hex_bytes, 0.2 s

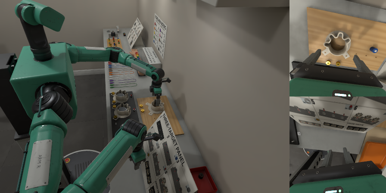R -22 702 419, 0 100 0, 48 0 -88, 36. L 105 811 987, 0 100 0, 19 0 -98, 110. Base. Camera 900, 2 62 78, 100 -3 0

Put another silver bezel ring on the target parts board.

800800800800800800AB667B9247F28088077FF254800800800
